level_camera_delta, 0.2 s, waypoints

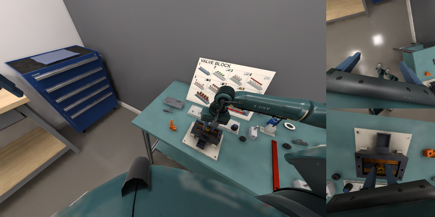R 229 463 320, 0 100 -1, -97 0 23, 26. L -459 183 217, -13 97 22, 87 0 50, 110. Base. Head -10 45. Camera 1392, 0 71 71, 100 0 0

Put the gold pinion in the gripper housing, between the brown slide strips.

R501505501500500499476 L501500500 B500500500
